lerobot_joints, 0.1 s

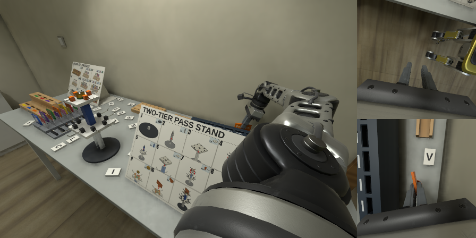R joints 107 109 -116 42 -71 79 -89, 120 -758 845, 25 9 -96, 33 -94 0, 5. L joints 123 47 -96 119 121 -85 -15, 341 124 1076, 1 -17 -98, -100 -5 0, 26. Torso joints 377. Base. Head -58 33. Camera 87 -76 1271, 45 -71 -54, -85 -53 0
{"right_j1.pos": 107.2, "right_j2.pos": 109.5, "right_j3.pos": -115.9, "right_j4.pos": 41.7, "right_j5.pos": -70.8, "right_j6.pos": 78.8, "right_j7.pos": -89.1, "right_grip.pos": 4, "left_j1.pos": 122.9, "left_j2.pos": 47.0, "left_j3.pos": -96.2, "left_j4.pos": 118.9, "left_j5.pos": 120.9, "left_j6.pos": -85.4, "left_j7.pos": -15.4, "left_grip.pos": 23, "t1.pos": 376.9, "forward.pos": 0.0, "left.pos": 0.0, "turn_left.pos": 0.0, "pan.pos": -58.0, "tilt.pos": 32.8}

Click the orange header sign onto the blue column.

{"right_j1.pos": 106.8, "right_j2.pos": 106.0, "right_j3.pos": -109.9, "right_j4.pos": 43.9, "right_j5.pos": -73.5, "right_j6.pos": 82.5, "right_j7.pos": -82.4, "right_grip.pos": 0, "left_j1.pos": 123.0, "left_j2.pos": 47.0, "left_j3.pos": -96.2, "left_j4.pos": 118.8, "left_j5.pos": 121.1, "left_j6.pos": -85.5, "left_j7.pos": -15.4, "left_grip.pos": 23, "t1.pos": 375.8, "forward.pos": 0.1, "left.pos": 0.0, "turn_left.pos": 0.0, "pan.pos": -58.0, "tilt.pos": 32.8}
